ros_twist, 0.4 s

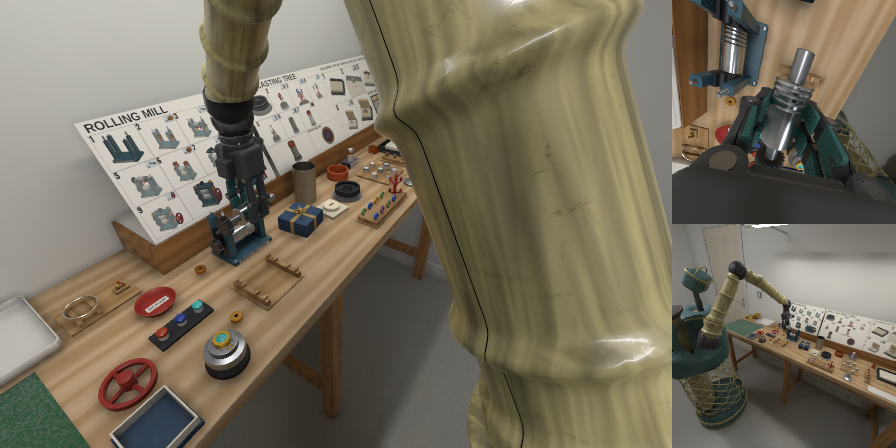R 740 -123 193, -1 0 -100, -86 -51 1, 41. Base. Head -26 35. Camera 130 -39 568, 73 -35 -58, -44 -90 0

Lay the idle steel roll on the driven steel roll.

twist: {linear: {x: 0.162, y: 0.041, z: 0.008}, angular: {x: 0.00, y: 0.00, z: 0.00}}
gripper: {position: 0.028}
cmd_vel: {linear: {x: 0.000, y: 0.000}, angular: {z: 0.000}}
head: {pan: 0.00, tilt: 0.00}
